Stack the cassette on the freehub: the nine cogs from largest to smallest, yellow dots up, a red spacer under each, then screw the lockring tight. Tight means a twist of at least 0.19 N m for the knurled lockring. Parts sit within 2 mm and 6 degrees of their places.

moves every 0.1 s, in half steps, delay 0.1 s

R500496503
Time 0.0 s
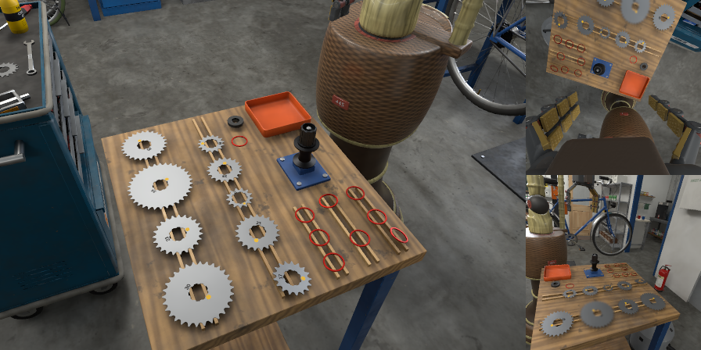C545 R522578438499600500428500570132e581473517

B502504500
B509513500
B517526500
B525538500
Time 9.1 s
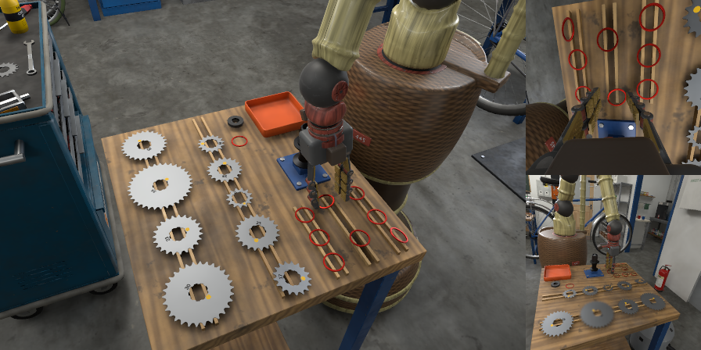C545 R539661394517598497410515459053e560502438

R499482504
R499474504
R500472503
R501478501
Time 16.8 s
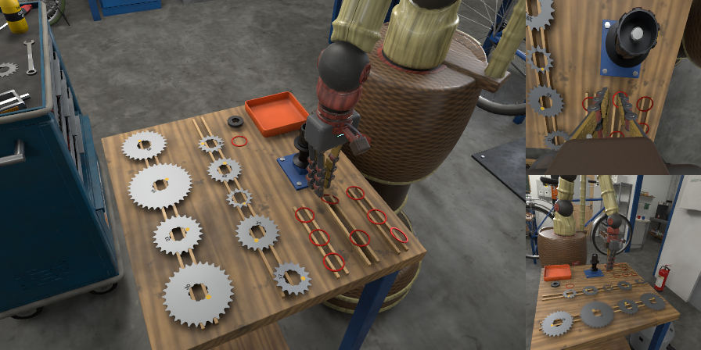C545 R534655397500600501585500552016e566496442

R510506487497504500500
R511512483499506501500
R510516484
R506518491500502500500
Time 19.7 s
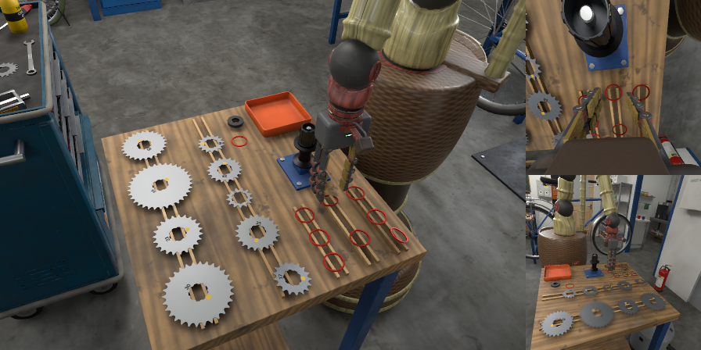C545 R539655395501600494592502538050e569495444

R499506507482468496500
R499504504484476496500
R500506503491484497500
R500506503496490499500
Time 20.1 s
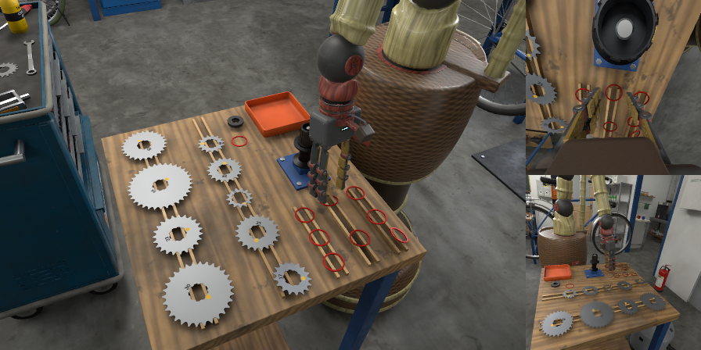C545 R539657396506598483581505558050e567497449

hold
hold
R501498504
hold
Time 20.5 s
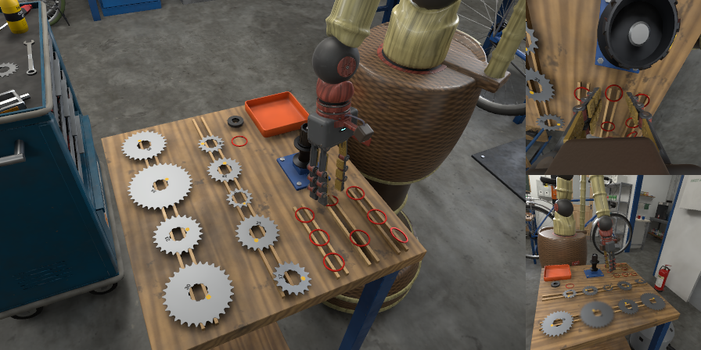C545 R539658396508598481579506561050e566498449

hold
R500502503503506500500
R501506501506512500500
R501510501506512500500
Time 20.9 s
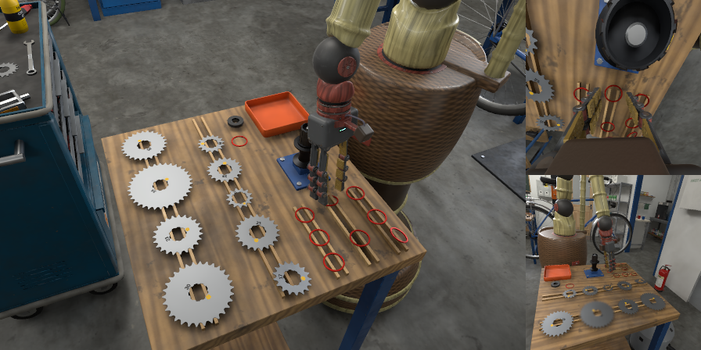C545 R539658396507598482580505560050e566498449

R500508500
R501508501
R501508501
R501508501
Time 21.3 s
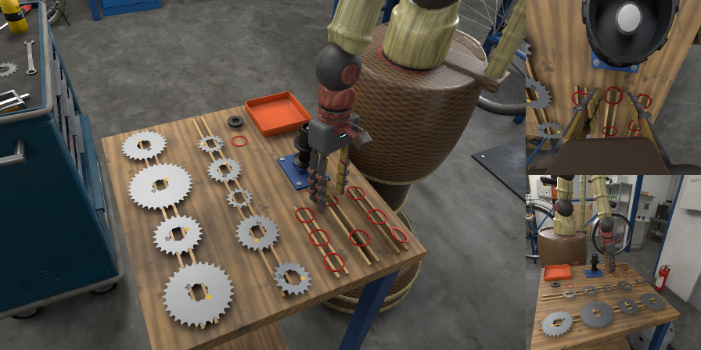C545 R539661396506598484583504556050e565499446

R501506501
R500504500
R500504503
R500500503
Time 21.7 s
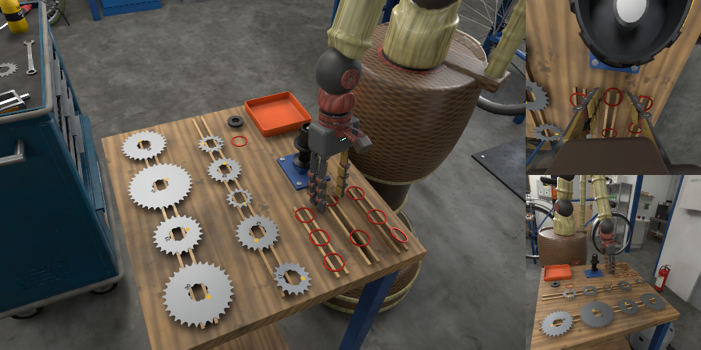C545 R539663395506599484583504556050e565501445

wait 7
R500500503500500500490
R501500501500500500490
R501500501500500500490
hold
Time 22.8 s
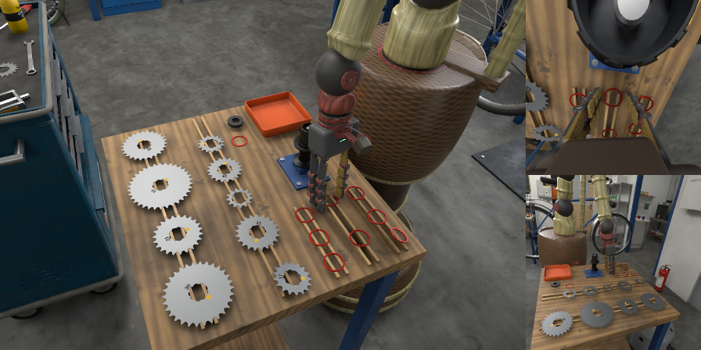C545 R539663395506599484583504556050e564501445

hold
R503502503499500499490
R504502504500500497493
hold
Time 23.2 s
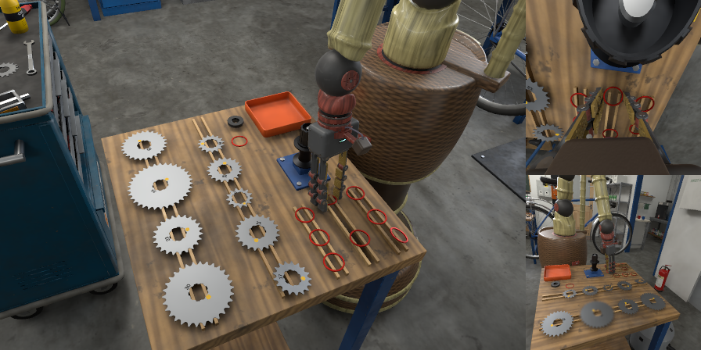C545 R539663395506598484583504556041e564501445

R501502504501500499492
hold
hold
R501486504499500499504
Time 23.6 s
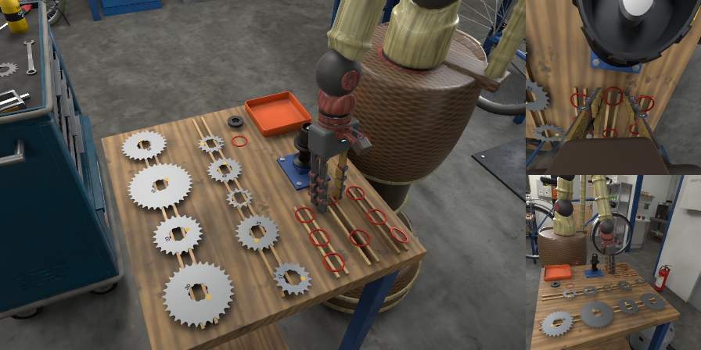C545 R539663395506599484583504556041e564501444

R501466504501498499500
R499434504504484501500
R497410509507464504500
R493390516509438506500
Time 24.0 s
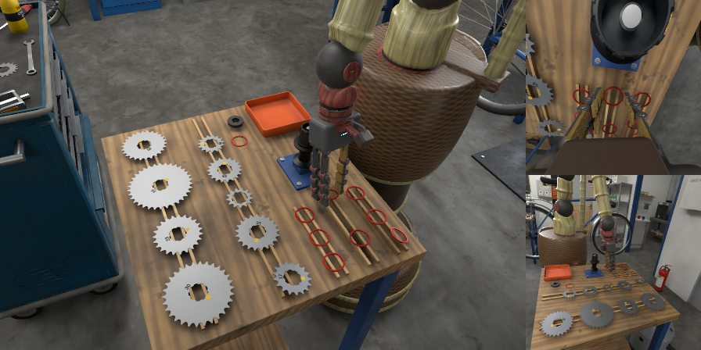C545 R539657395507599485581503559040e566497447

R489384526510418507500
R479390541510406510500
R472404557510404510500
R464434571507412510500
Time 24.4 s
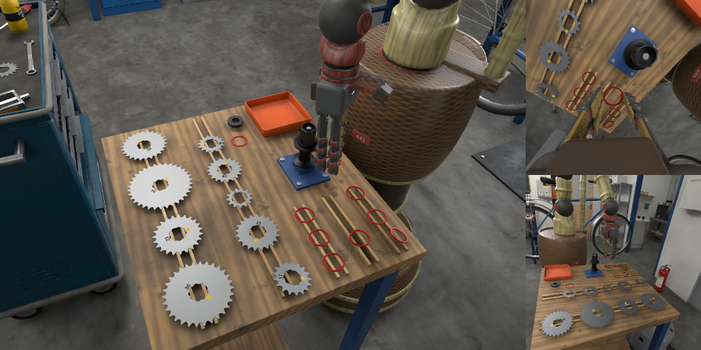C545 R537635400506600494540503591040e575486458

R460466575506426508500
R464494568504446507500
R472508557503462506500
R482510538501476504500
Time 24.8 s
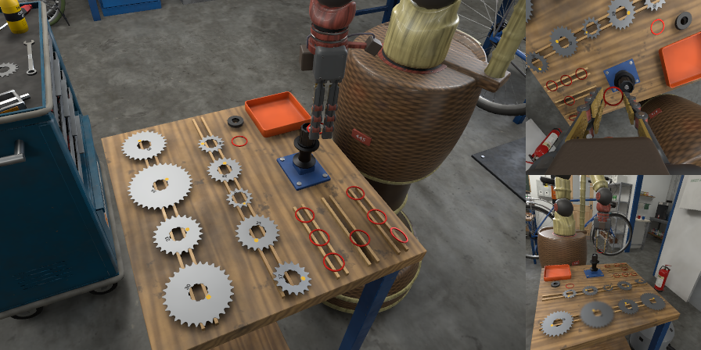C545 R530627414502600499489501599040e578482467

R490506524501488504500
R496502513
hold
hold
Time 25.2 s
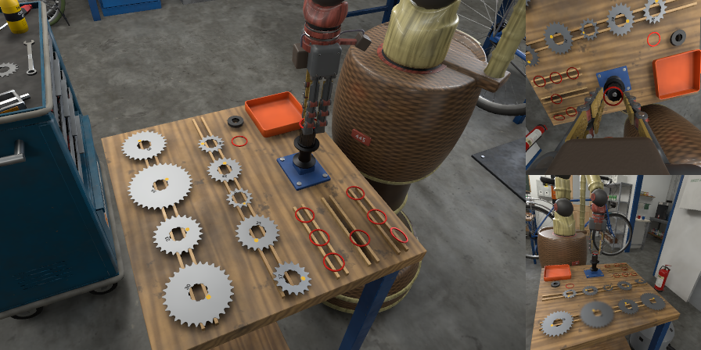C545 R528629419500600500478500598040e578482469

hold
R501500504
R503502506
R503506506
R501508504
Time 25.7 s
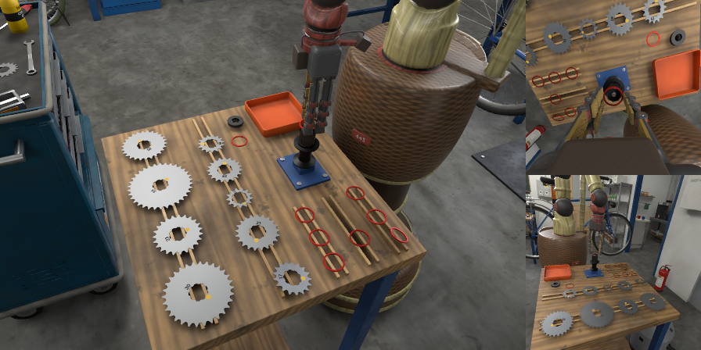C545 R528629419500600500478500598040e578482469

R500510503
R500510503
R500508503
R500508503
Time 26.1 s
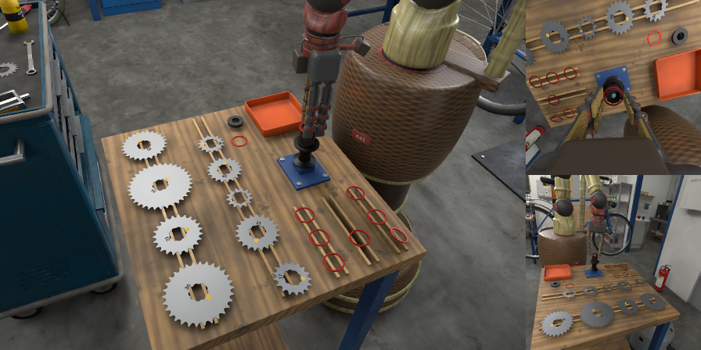C545 R528632419500600500478499598040e577483468

R500508503499498501500
R499510501
R499510501
R499510501
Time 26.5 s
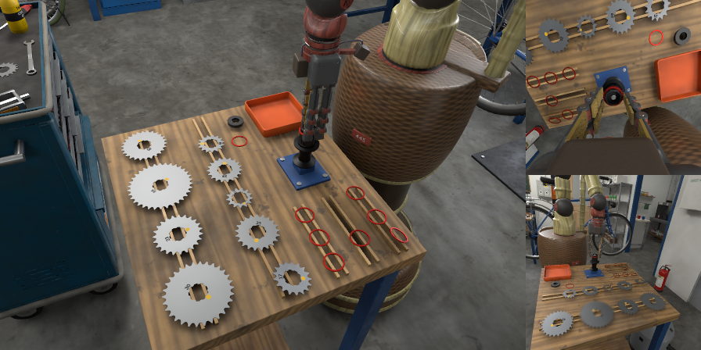C545 R528634419499600500478500597040e576484467

R499508501
R499510501
R499510501
R500510503
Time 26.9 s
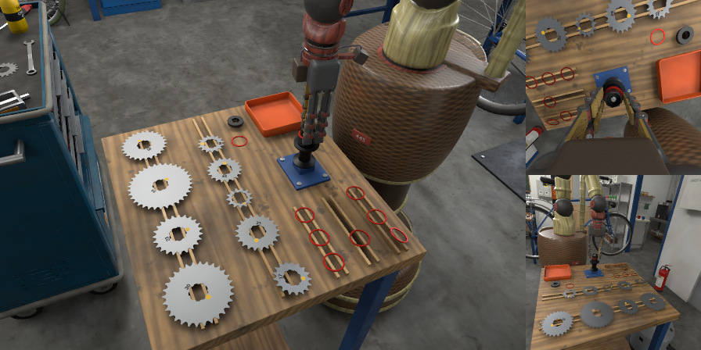C545 R528637419499600500478500597040e574485465

R500510503
R500510503
R500510503
R500508503
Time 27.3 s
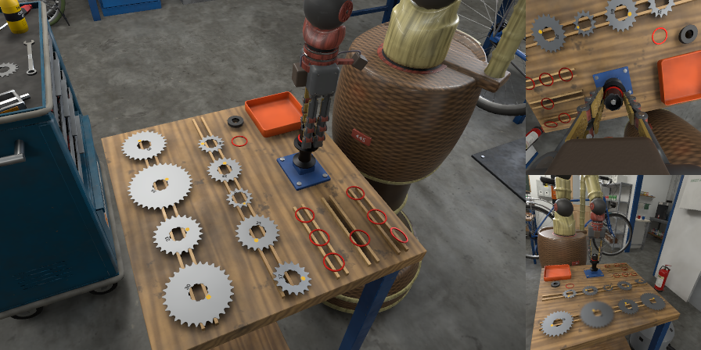C545 R528639419499600500478500597040e573486464

R500506503
R500502503
hold
hold
R500498503499500499515
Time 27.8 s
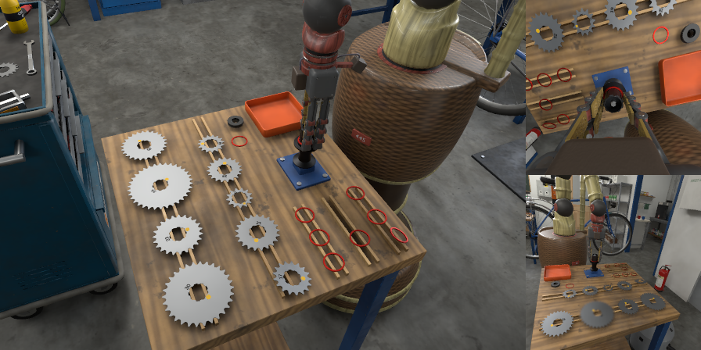C545 R528641419499600500478500597040e572486463

R499494504499500499508
R499482504
R499466504500500500490
R500438503500500500475
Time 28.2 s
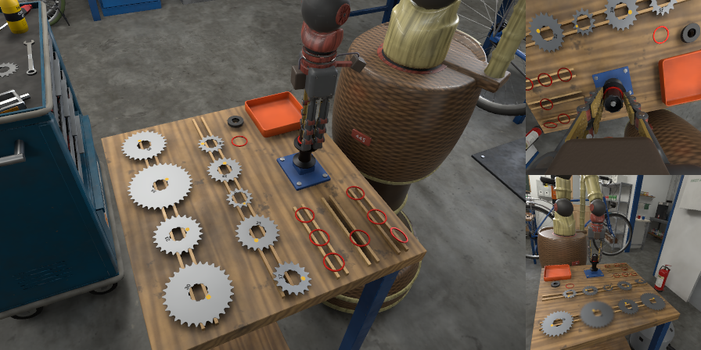C545 R528640419500600500478500597043e572486464

R490418499501498501500
R457426486504490507500
R422454474510480510500
R401494467517468514500
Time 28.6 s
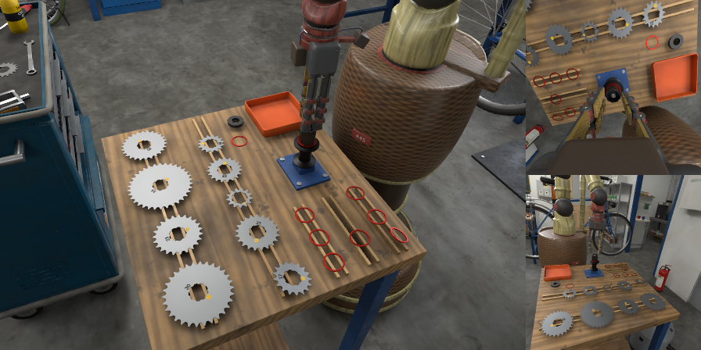C545 R525626419497600500475499597031e578481469

R398518467521458521500
R409534473524452527500
R421534478523450528500
R428536480523448528500
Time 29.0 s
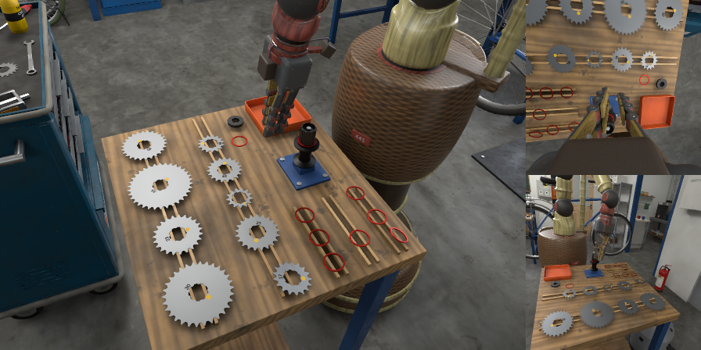C545 R505629412484598512452482586018e569487458

R430536480523448528500
R430542477523448528500
R429544475522450529500
R430548477523448528500
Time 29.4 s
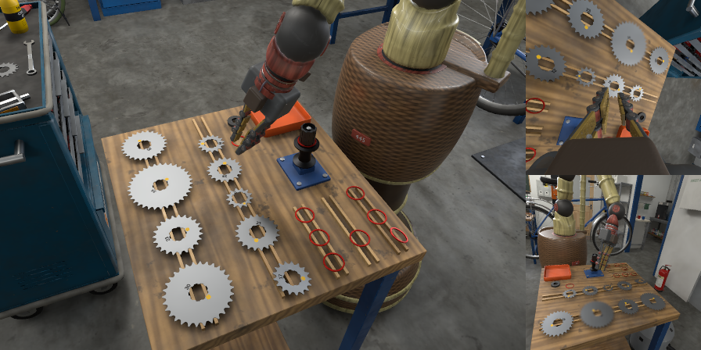C545 R490637407461591518431459560018e563495448

R432550478522450527500
R435556481520454525500
R439558482517460522500
R452554484511470517500
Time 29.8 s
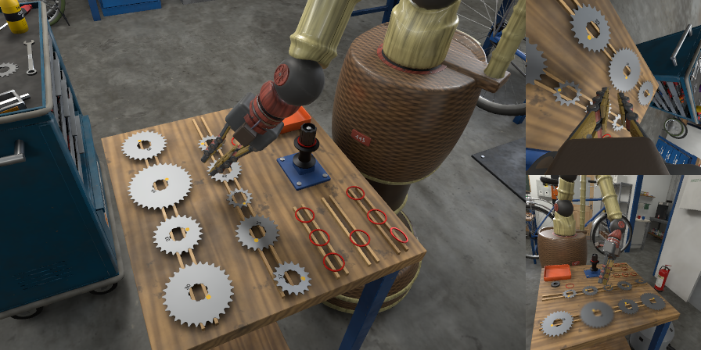C545 R475647402441579515425439527018e557507440

R467546488506480511500
R483532495503490506500
R493520499
R499506501499498501500
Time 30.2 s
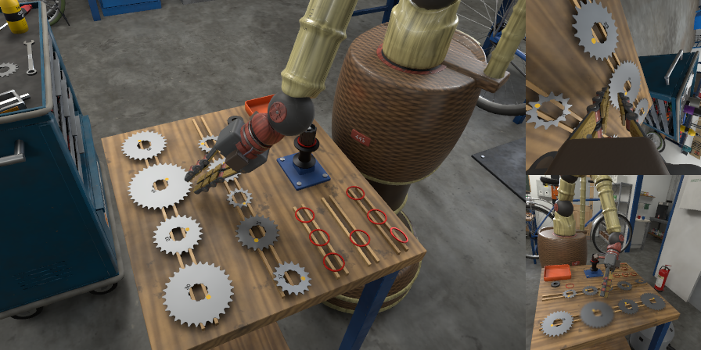C545 R468658399433574511427432512018e552518436

R501502504
hold
hold
hold
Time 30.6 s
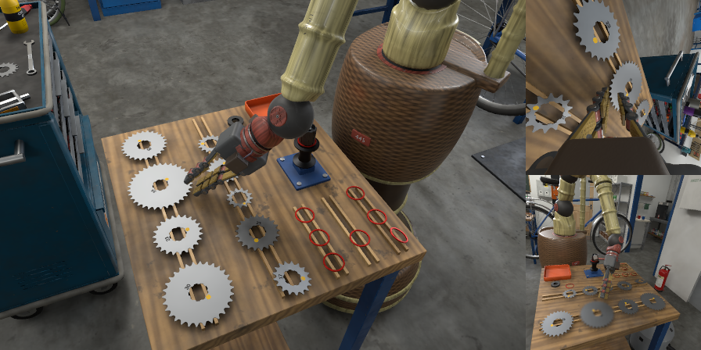C545 R467659399433573510428432511018e552519435

hold
R499506501
R499514501
R494516503
R489508503
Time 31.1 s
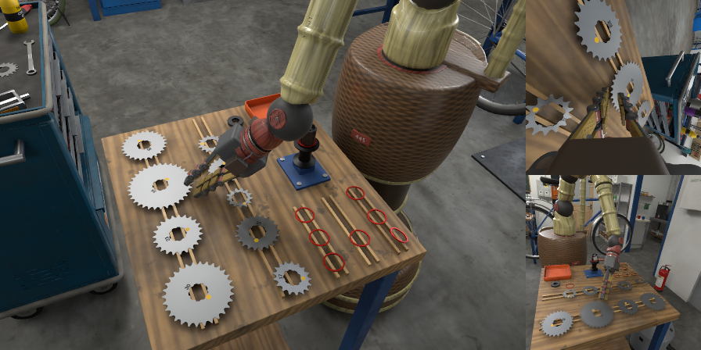C545 R467661399433573510428432511018e551521435

R484500504500500503500
R486498506501500504500
R485498507502500510500
R483496506502500513500
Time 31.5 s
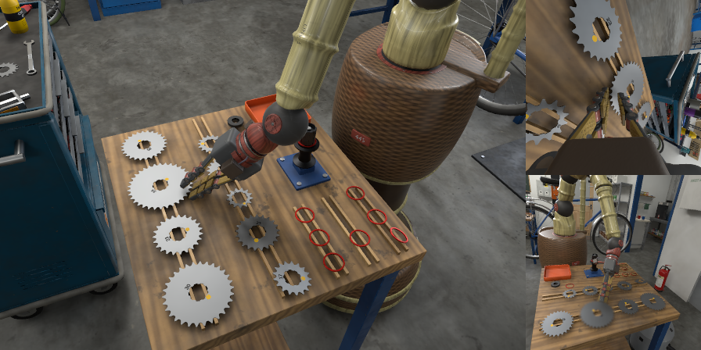C545 R464662400432572510429431511018e550523434

R483496506502500516500
R483498506503500517500
R483498506502500518500
R484496504502500516500
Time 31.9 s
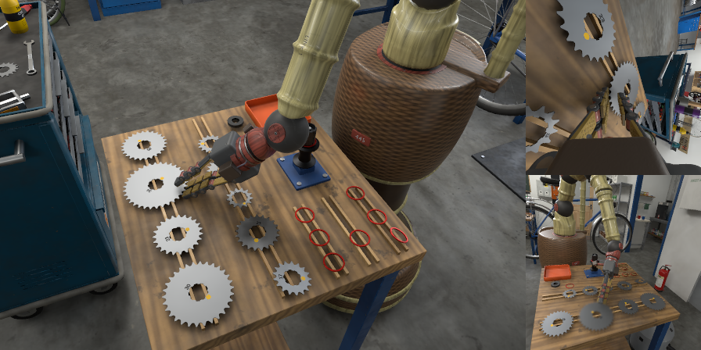C545 R461662400425565512436424510018e550527433

R490496504502500510500
hold
R500498503
R500496503499500501482
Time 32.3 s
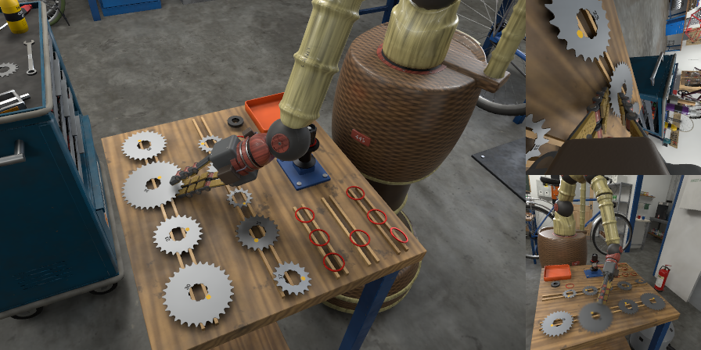C545 R459662401420559512441419509018e550530432

hold
hold
hold
hold
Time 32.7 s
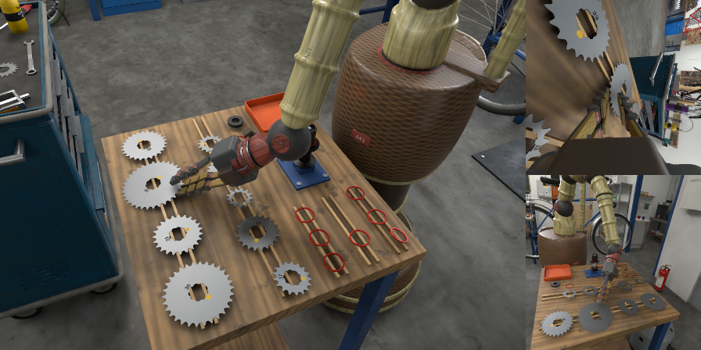C545 R459662401420559512442419509015e550530432

hold
hold
hold
hold
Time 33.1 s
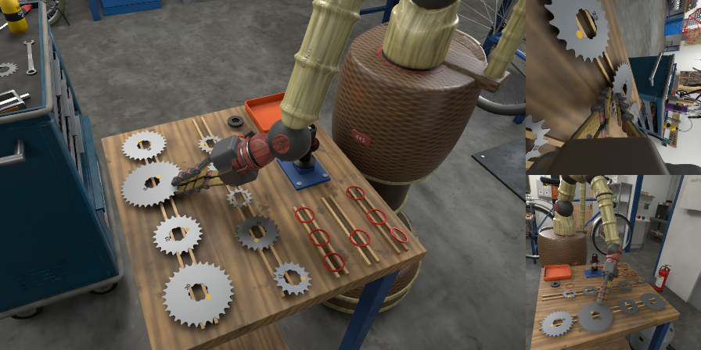C545 R459662401420558512442419509007e550530432

hold
R501488504
R503474503
R509448503500504500500
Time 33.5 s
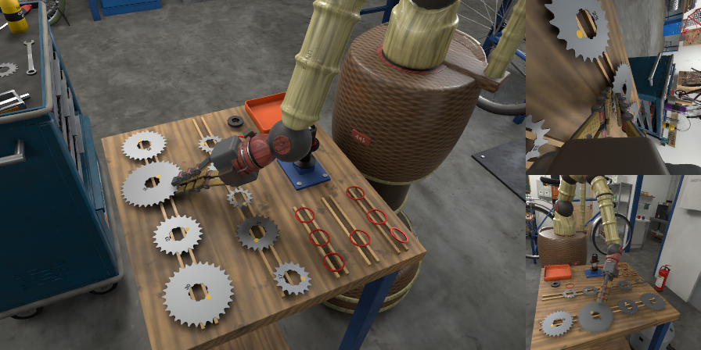C545 R459661401419558512443418508007e550530432

R518428501503508506500
R534412500504514510500
R548410499509516514500
R562414499509520520500
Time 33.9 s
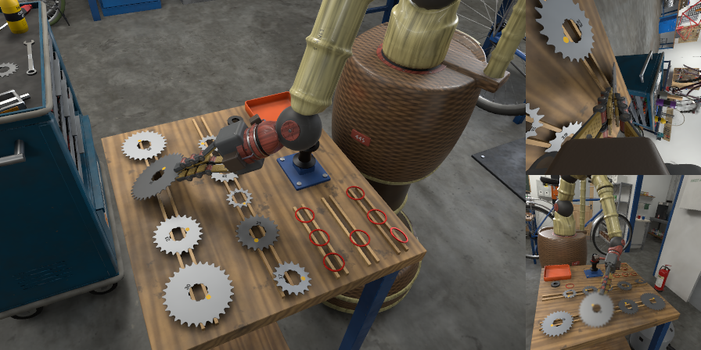C545 R462648400418554517446416509002e555522434

R572420501510522524500
R583436503512524525500
R591450505513526527500
R596464505513526527500
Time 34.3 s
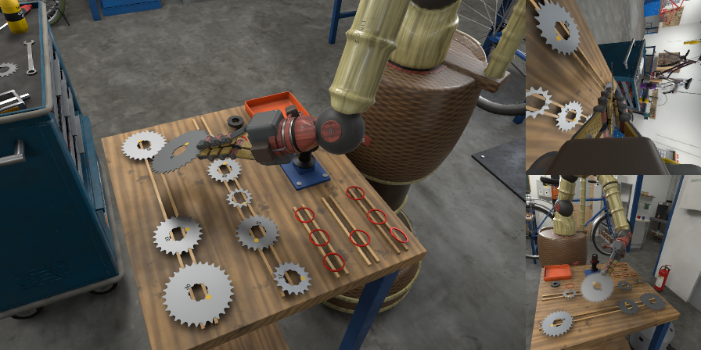C545 R477633400415541532460409510001e566518430

R599472505513526527500
R602480507513526527500
R603488509513524527500
R603496512514522525500
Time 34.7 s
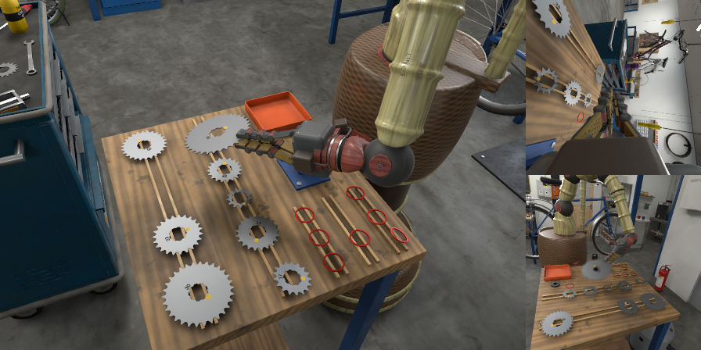C545 R497628401416523550478403507001e575524420

R605500513513522524500
R603506514510520521500
R599510516507518518500
R592512517507512513500
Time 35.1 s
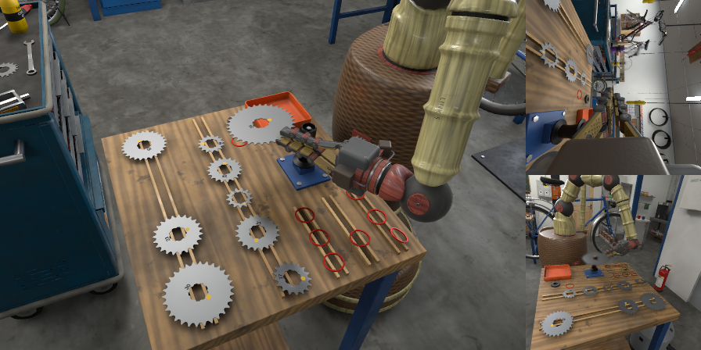C545 R518628403422505563494400501001e583533411

R582512516506508508500
R567510515
R552508515
R537504511
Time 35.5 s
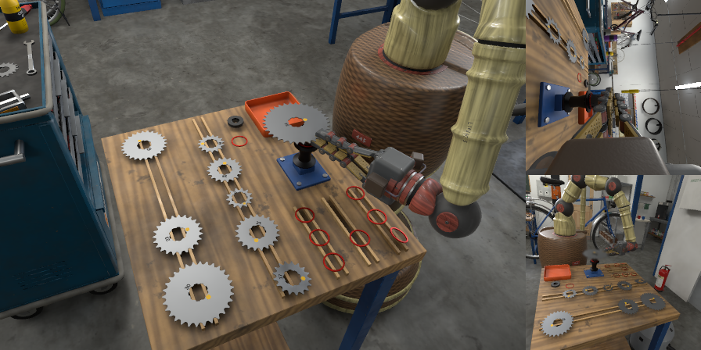C545 R535631406426498567501400498001e591539407

R523502505
R510500504
hold
hold
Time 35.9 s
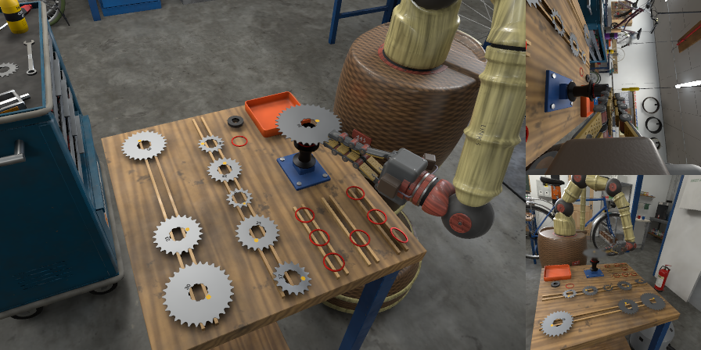C545 R540633407426498568500400498001e595540407

hold
hold
R500500503
R500506503
R500510503
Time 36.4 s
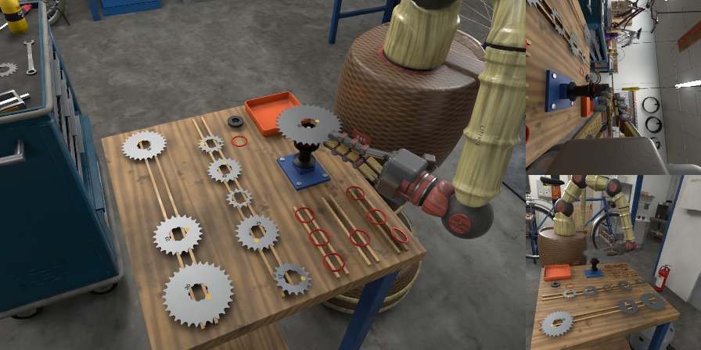C545 R540633407426498568501400498001e595540407

R500510503
R500508503
R500508503
R500510503
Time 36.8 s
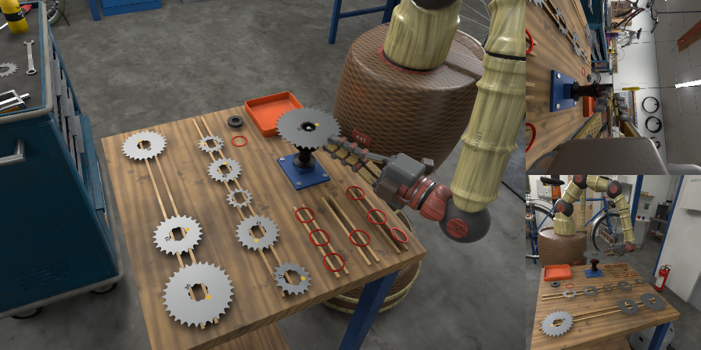C545 R540636407427498568501400498001e595542406

R500496503500500500500
hold
hold
hold
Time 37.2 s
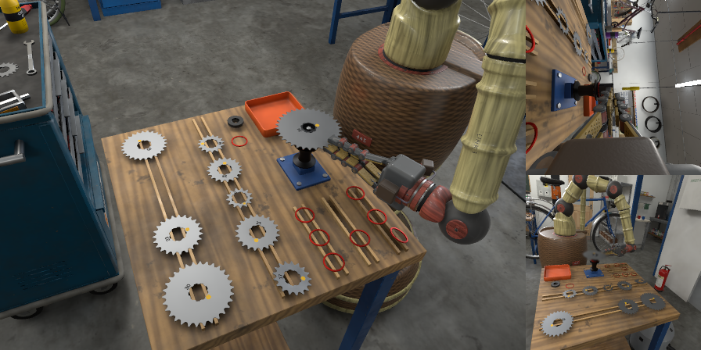C545 R540636407427498568501400498001e594543405

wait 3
R500500503
R500504503
R500508503
R500508503
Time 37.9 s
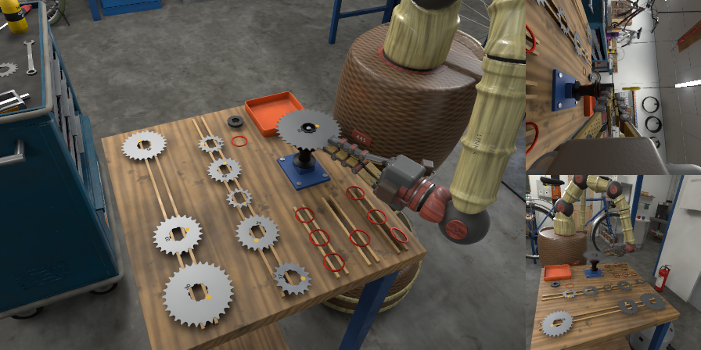C545 R540637407427498568501400497001e595543405

R500508503
R500508503
R501510504
R501510504
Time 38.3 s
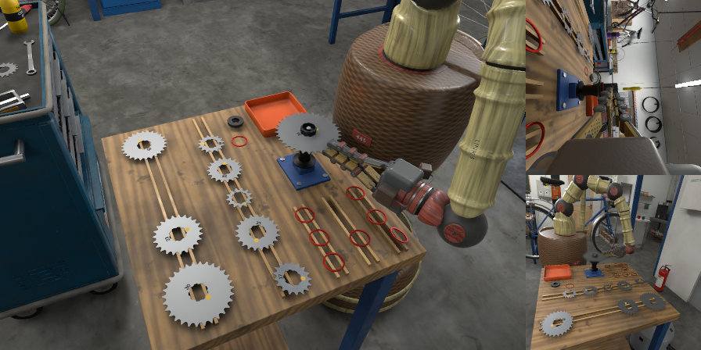C545 R540639407427498568501400497001e595545404

R500508503
R500508503
R500508503
R500508503
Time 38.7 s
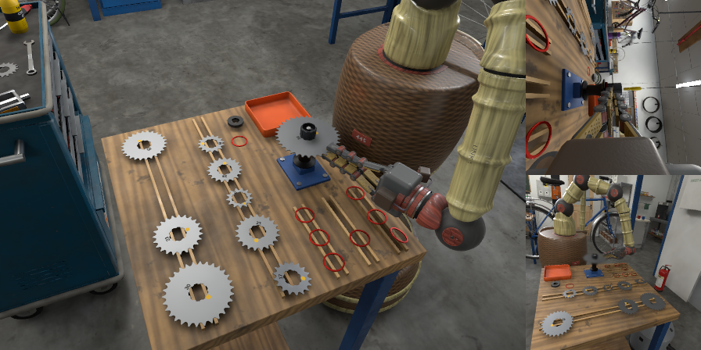C545 R540642407427498568501400498001e595548403

R500508503
R500508503
R500504503
hold
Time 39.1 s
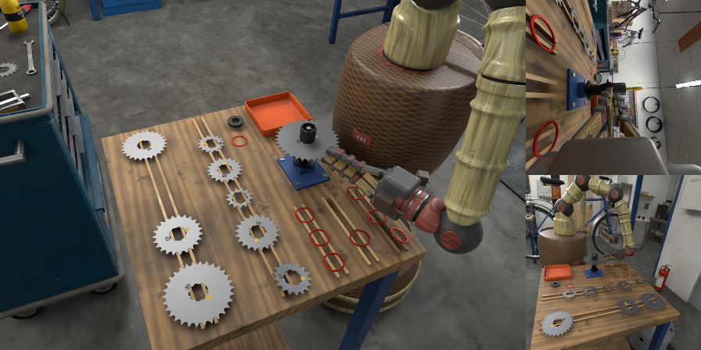C545 R540644407427498568501400498001e595550403

hold
R500496503499500501514
R500496503499500501504
R500496503500500500500
R508498497
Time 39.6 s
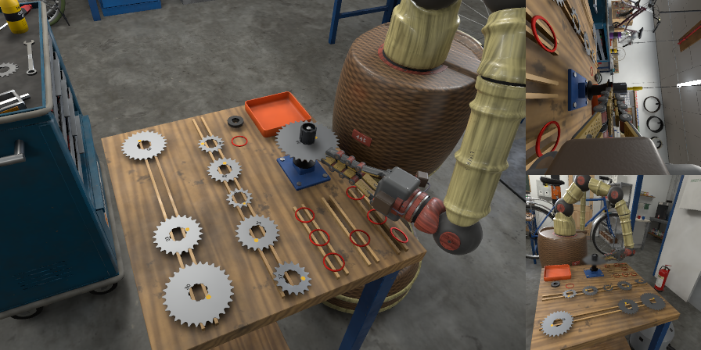C545 R540645407427498568501400498002e594550403

R518498487
R525498477498494490500
R528498474495488476500
R521494481493480462500
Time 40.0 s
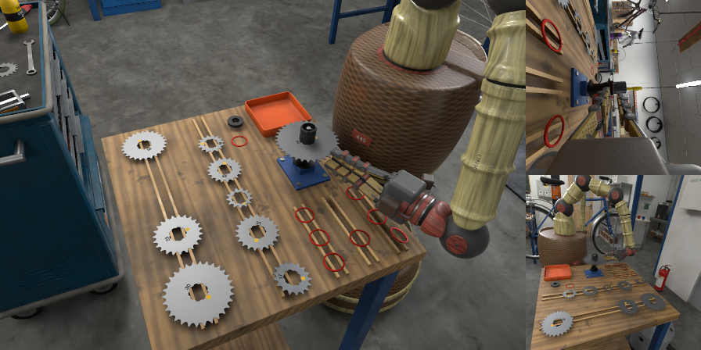C545 R543645404426500567499400498011e597550402

R513492493491476455540
R508496500491472449540
R510504501490472448540
R511510500490472448540
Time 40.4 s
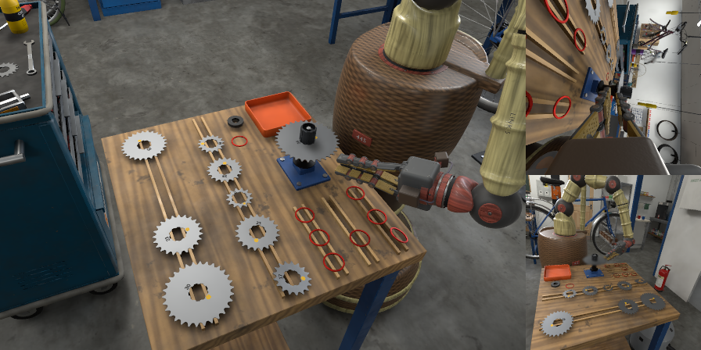C545 R547645401419526553470405500010e602533411

R510510498490472448540
R508510500491472446540
R510510501491474446500
R510510501491474446500
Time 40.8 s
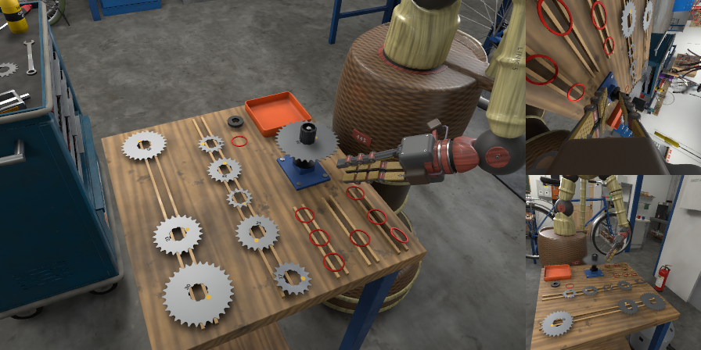C545 R549648401426557534438422496029e601515426

R508510500490472448500
R508510500490472448500
R510510501492472448500
R513510501492472448500
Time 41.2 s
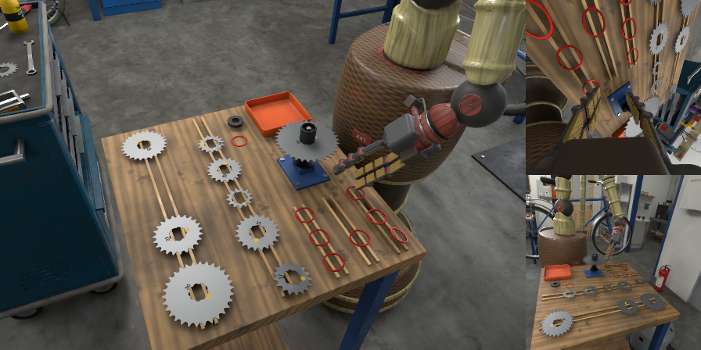C545 R551651400447583517415449486053e595502441

R511510500492472448500
R510510501491476452500
R510510501492478456500
R510510501493482465500
